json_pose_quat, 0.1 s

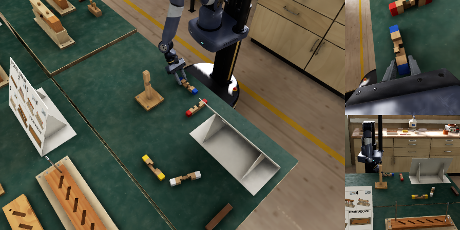R 425 238 799, -10 64 -77, 99 15 0, 34. Base. Camera 1005 1039 1902, -30 -47 -83, -84 54 0
{"arm": {"position": [0.425, 0.238, 0.799], "rotation": [0.260, -0.614, -0.711, -0.223], "gripper": 0.034}, "base": [0.000, 0.000, 0.000]}

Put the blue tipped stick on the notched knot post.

{"arm": {"position": [0.424, 0.238, 0.800], "rotation": [0.260, -0.614, -0.712, -0.221], "gripper": 0.000}}
